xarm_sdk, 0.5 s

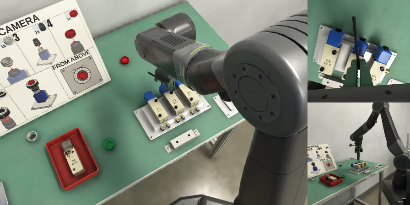R 441 292 932, -1 1 -100, 94 -34 -1, 4. Base. Camera 25 233 1594, 46 12 -88, 25 -97 -1
arm.set_servo_cartesian([440.8, 292.0, 932.3, -179.2, -0.1, 70.2])
arm.set_gripper_position(34)
base.move(0.0, 0.0, 0.0)

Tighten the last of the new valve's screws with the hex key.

arm.set_servo_cartesian([441.1, 291.2, 926.7, -179.4, -0.2, 60.3])
arm.set_gripper_position(3)
